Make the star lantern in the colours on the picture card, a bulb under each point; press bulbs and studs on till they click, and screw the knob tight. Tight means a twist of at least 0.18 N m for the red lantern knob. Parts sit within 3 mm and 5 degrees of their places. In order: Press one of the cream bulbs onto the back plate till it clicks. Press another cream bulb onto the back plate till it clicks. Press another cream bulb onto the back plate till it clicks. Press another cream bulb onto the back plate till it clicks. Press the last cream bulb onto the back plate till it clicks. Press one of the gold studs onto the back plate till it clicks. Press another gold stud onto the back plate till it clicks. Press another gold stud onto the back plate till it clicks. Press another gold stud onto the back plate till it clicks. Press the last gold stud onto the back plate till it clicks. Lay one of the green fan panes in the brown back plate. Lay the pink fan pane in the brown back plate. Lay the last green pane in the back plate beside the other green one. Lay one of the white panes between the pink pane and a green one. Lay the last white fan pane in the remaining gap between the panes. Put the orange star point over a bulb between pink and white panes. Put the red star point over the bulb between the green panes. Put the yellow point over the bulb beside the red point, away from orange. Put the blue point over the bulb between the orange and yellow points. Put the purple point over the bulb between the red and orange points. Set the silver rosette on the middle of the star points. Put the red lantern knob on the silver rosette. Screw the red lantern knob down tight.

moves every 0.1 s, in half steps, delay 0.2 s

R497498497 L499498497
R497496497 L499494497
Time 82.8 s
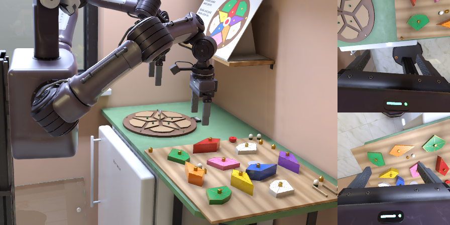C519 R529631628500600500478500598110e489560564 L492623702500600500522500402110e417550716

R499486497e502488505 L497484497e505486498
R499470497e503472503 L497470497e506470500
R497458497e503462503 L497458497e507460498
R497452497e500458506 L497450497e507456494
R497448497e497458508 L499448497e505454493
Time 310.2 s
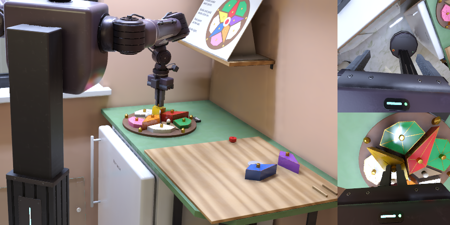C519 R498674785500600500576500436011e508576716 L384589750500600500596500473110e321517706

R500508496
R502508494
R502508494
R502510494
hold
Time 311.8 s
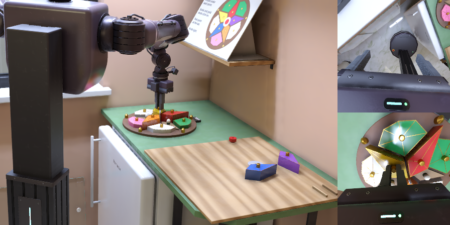C519 R498677785501600500576499436011e507578717 L384589750500600500596500473110e321517706

R500494496
R501482492502502501500
R506470483502506501500
R524470458500514500500
R540478432499522502500
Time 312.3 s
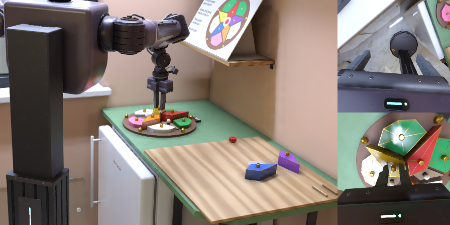C519 R498675784501600501576500435024e509577716 L384589750500600500596500473110e321517706

R552488417499528502500
R554496411500530500504e568492431
R556500408500532500500e564494426
R557500408500532500500e557498421
R557500410499530502500
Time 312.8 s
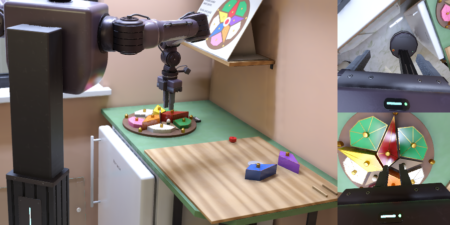C519 R509671767501600501560500420024e528573700 L384589750500600500596500473110e321517706

R553500409497530501500
R552500406498532499500
R550500405500532500500
R551498408500530500500
R553498409500530500500
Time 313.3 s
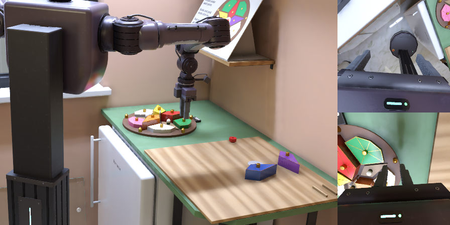C519 R525671741501600500533500406028e542573675 L384589750500600500596500473110e321517706

R553500409499530502500
R553500409497530501500
R553500409498532499500
R554498407500532500500
R552498411500530500500
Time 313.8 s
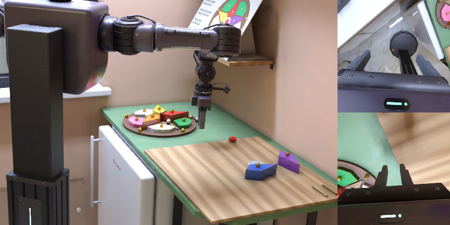C519 R540671716500600500504500400028e546575648 L385589750500600500596500473110e321517706

R552498412500530500500
R552496412498532499500e474510431
R550492410498532499500
R550494412500530500500
R552498412500530500500
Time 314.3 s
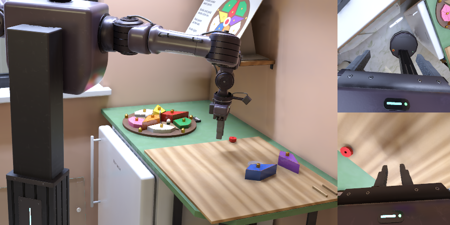C519 R556671691500600500473500404028e541577624 L385589750500600500596500473110e321517706

R554498413500532500500e479484460
R554496413500532500500e482476468
R554498411499530497500e481482470
R552500412499530497500e484480481
R548500417500528500500
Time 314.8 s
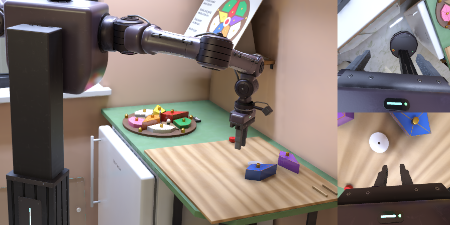C519 R571670667499600500446500416028e534575609 L385589750500600500596500473110e321516707

R540500427500524500500
R524506451500516500500
R507510475500508500500
R499506491
hold
